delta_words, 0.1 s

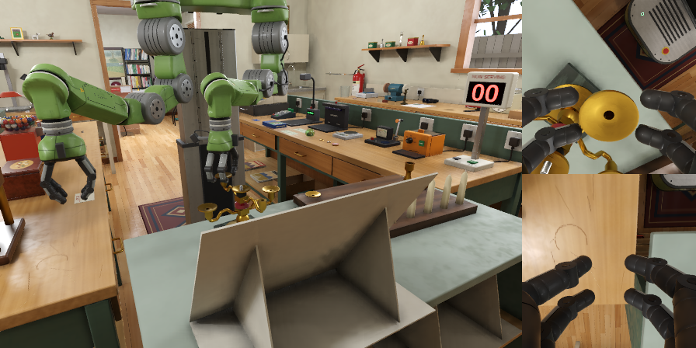R -461 291 712, 0 100 0, 89 0 45, 29, tips 18 -23 147, 18 22 147, -18 22 147, -18 -22 147. L -116 322 874, 0 100 0, 23 0 97, 49, tips 18 33 131, 18 -33 131, -18 -32 131, -18 32 131. Base. Camera 1321, -1 33 94, 100 2 0

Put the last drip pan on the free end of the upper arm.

R open 1t500500499i500500500m500500500r500500500 L right 3 up 22 away 2 close 1t500500500i500501500m500500500r500500500 B500500500
